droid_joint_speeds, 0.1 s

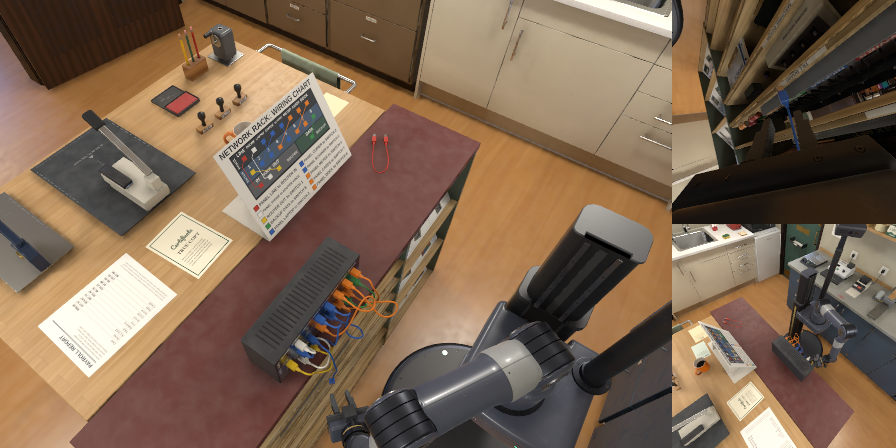R joints 28 77 90 107 -61 -9, 291 -332 722, -52 -67 -53, 76 -64 7, 30. Torso joints 512. Base. Camera 574 -154 2005, -47 -33 -82, -58 82 0

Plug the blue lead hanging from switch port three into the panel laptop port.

[0.23, 0.08, -0.39, 0.52, 0.07, -0.76, 0.76, 0.000, 0.000, 0.000, 0.00]
